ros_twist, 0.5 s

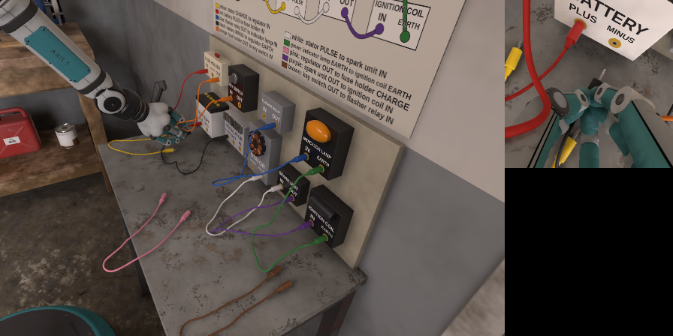R 674 23 56, 74 -3 -67, -43 -79 -43, 3, tips 0 -8 147, 9 -2 147, 4 8 148, -7 10 145, -11 -4 146. Base. Camera 216 -711 553, 59 55 -59, 71 -70 5

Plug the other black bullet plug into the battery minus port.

twist: {linear: {x: 0.057, y: -0.013, z: -0.004}, angular: {x: 0.00, y: 0.00, z: 0.00}}
gripper: {position: 0.000}
thumb: {thumb_x: 0.000, thumb_y: 0.000, thumb_z: 0.000}
index: {index_x: 0.000, index_y: 0.000, index_z: 0.000}
middle: {middle_x: 0.000, middle_y: 0.000, middle_z: 0.000}
ring: {ring_x: 0.000, ring_y: 0.000, ring_z: 0.000}
little: {little_x: 0.000, little_y: 0.000, little_z: 0.000}
cmd_vel: {linear: {x: 0.000, y: 0.000}, angular: {z: 0.000}}
